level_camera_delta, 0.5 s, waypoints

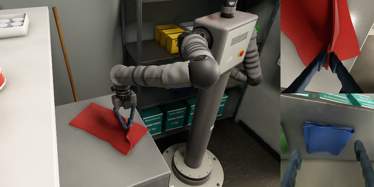R 414 895 1415, -31 88 36, -76 0 -65, 124. L -58 672 660, 7 99 -13, 92 -1 40, 4. Camera 1037, 0 60 80, 100 0 0

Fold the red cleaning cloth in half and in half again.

R500500500 L540522512486441499496
